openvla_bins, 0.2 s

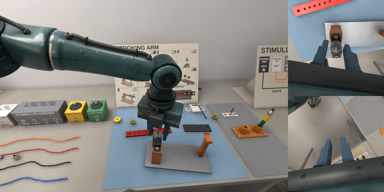R 379 115 215, 0 80 60, 36 -56 75, 20. L 42 115 405, 0 80 61, 94 21 -28, 35. Base. Head -6 37. Camera 1301, 0 -80 -60

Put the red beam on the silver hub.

128 128 128 128 128 128 47 126 104 113 128 135 133 106 128 128 128 128 128
